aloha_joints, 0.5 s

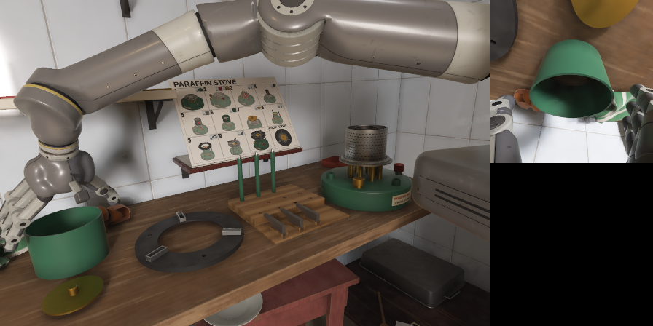R joints -64 70 28 43 -72 62 -48, 370 812 119, 39 31 -87, -62 79 0, 152, tips 0 -102 170, 30 100 172, 0 101 172, -30 101 172. Torso joints 805. Base. Camera -228 487 355, 96 -12 -25, -14 -99 -6
[-1.121, 1.221, 0.496, 0.757, -1.249, 1.080, -0.830, 1.00, 0.000, -0.102, 0.170, 0.030, 0.100, 0.172, 0.000, 0.101, 0.172, -0.030, 0.101, 0.172, 0.805, 0.000, 0.000, 0.000]

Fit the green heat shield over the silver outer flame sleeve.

[-1.125, 1.254, 0.494, 0.717, -1.246, 1.076, -0.846, 1.00, 0.000, -0.102, 0.170, 0.030, 0.101, 0.173, 0.000, 0.101, 0.172, -0.030, 0.101, 0.172, 0.805, 0.000, 0.000, 0.000]
